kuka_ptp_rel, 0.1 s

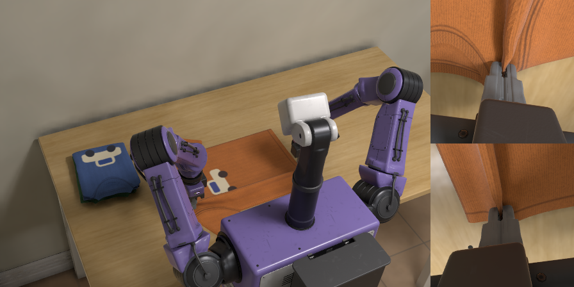R joints 152 28 5 122 -34 -44 -48, 424 -287 38, 0 0 -100, 100 -3 0, 3. L joints 141 6 29 113 -25 -45 -30, 435 101 38, 0 0 -100, -100 3 0, 4. Torso joints 669. Base. Camera -642 590 1466, 63 -33 -70, -44 -90 3

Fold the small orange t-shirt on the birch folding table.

R: PTP_REL {A1 1.65, A2 0.24, A3 0.08, A4 0.01, A5 1.35, A6 -1.88, A7 -0.09}
R: GRIP(1.1)
L: PTP_REL {A1 1.53, A2 0.78, A3 0.48, A4 0.39, A5 1.10, A6 -1.67, A7 0.09}
L: GRIP(1.1)
